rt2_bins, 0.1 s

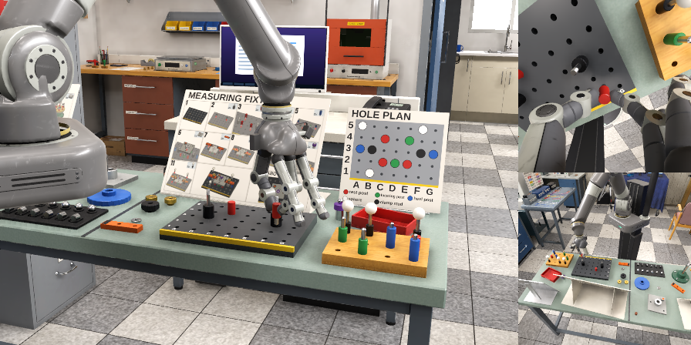R 530 55 71, 1 -2 -100, 22 -98 3, 12, tips 0 -19 175, 30 103 173, 0 16 177, -30 98 175. Base. Camera -22 -921 440, 45 86 -26, 89 -46 1

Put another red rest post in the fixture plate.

0 122 138 126 127 129 133 254 128 128 128 128 128 128 128 128 128 128 128 128 128 128 128
